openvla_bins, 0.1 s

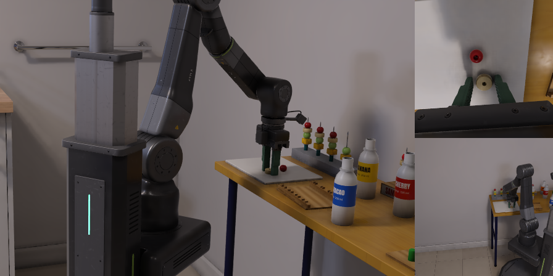R 179 89 1953, -4 97 22, 42 22 -88, 39. Base. Camera 1352, 4 -97 -22

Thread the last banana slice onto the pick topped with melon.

128 128 128 128 128 128 76 128 128 128
